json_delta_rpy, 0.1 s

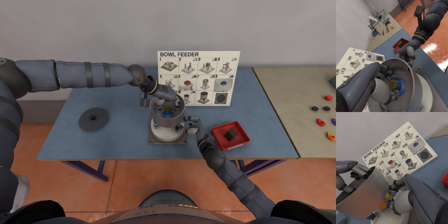R 463 -63 105, 47 82 -31, 87 -50 -1, 13, tips 15 31 124, 25 59 125, 7 60 125, -10 40 60, -21 40 54. L 500 1 164, 0 -1 -100, -17 99 -1, 33, tips 15 -23 124, 24 -70 126, 7 -71 125, -10 -41 66, -21 -39 59. Base. Head 0 55. Camera 123 0 679, 57 0 -82, 0 -100 0

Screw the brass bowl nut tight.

{"right": {"grip": 0.00}, "left": {"grip": 0.29, "thumb": {"thumb_x": 0.0, "thumb_y": -3.0, "thumb_z": 0.0}, "index": {"index_x": 0.0, "index_y": 5.2, "index_z": 0.0}, "middle": {"middle_x": 0.0, "middle_y": 5.8, "middle_z": -0.2}}}
